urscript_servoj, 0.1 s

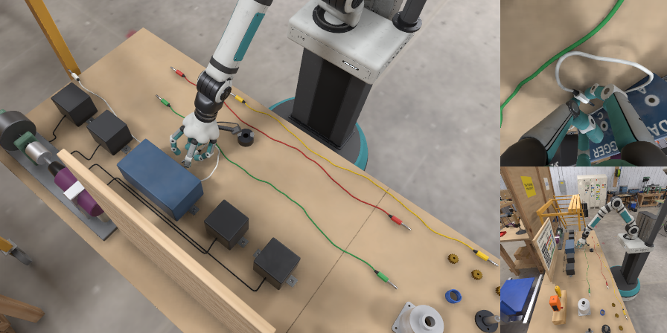R joints 6 32 109 -8 17 14, 657 -75 15, 37 -8 -92, 90 -20 38, 61, tips 0 28 100, 14 -3 145, 26 35 147, -26 35 146, -14 -3 145. Torso joints 673. Base. Camera 1014 408 1008, -38 -29 -88, -63 78 1
servoj([0.1100, 0.5651, 1.8976, -0.1376, 0.2902, 0.2359])
rq_move(157)
set_thumb([0.000, 0.028, 0.100])
set_index([0.014, -0.003, 0.145])
set_middle([0.026, 0.035, 0.147])
set_ring([-0.026, 0.035, 0.146])
set_little([-0.014, -0.003, 0.145])
set_torso([0.673])
set_base([0.000, 0.000, 0.0000])

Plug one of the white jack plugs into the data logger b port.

servoj([0.1099, 0.5735, 1.8959, -0.1411, 0.2862, 0.2391])
set_thumb([0.000, 0.028, 0.101])
set_index([0.015, -0.005, 0.146])
set_middle([0.025, 0.035, 0.147])
set_ring([-0.025, 0.035, 0.146])
set_little([-0.016, -0.009, 0.148])
set_base([0.000, 0.000, -0.0001])
